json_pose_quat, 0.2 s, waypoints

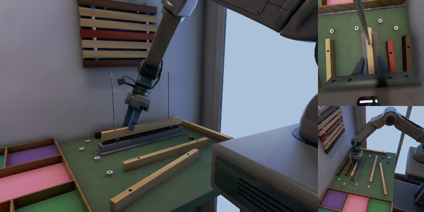R 619 220 78, -4 42 -91, 99 11 0, 38. Base. Camera -103 461 315, 87 -45 -21, -46 -89 -1
{"arm": {"position": [0.619, 0.220, 0.078], "rotation": [0.160, -0.652, -0.727, -0.144], "gripper": 0.038}, "base": [0.000, 0.000, 0.000]}

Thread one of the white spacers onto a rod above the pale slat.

{"arm": {"position": [0.635, 0.225, 0.110], "rotation": [0.168, -0.668, -0.708, -0.158]}}
